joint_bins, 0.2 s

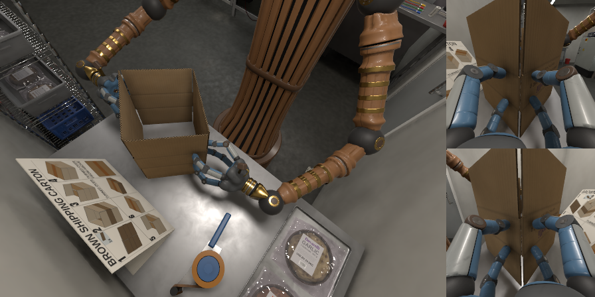R joints 70 51 -86 67 143 -89 34, 650 -311 1045, 3 100 0, 71 -2 -71, 73, tips 0 -44 178, 47 0 177, 0 49 178, -48 0 177. L joints 56 46 -90 82 139 -63 38, 662 32 1046, -3 -100 0, -71 2 71, 81, tips 0 45 178, 54 -1 178, 0 -55 178, -42 0 177. Torso joints 452. Base. Camera 904 208 1700, -41 -18 -89, -56 82 9

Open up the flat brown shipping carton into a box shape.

128 127 128 129 127 129 129 92 128 128 128 128 128 128 128 128 128 128 128 128 127 128 128 128 128 129 128 104 128 128 128 128 128 128 128 128 128 128 128 128 128 128 128 128
